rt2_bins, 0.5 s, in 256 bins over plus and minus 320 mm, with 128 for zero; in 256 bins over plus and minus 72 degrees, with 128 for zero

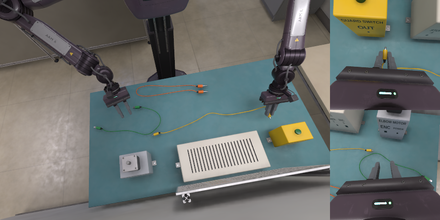R 467 -252 148, 60 16 -79, 26 -97 0, 30. L 578 441 80, 49 -3 -87, -4 -100 0, 13. Base. Camera 787 -49 873, -38 -2 -92, 17 98 -9

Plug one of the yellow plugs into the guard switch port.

0 128 128 128 128 128 128 185 141 148 120 128 129 131 254 128 128 128
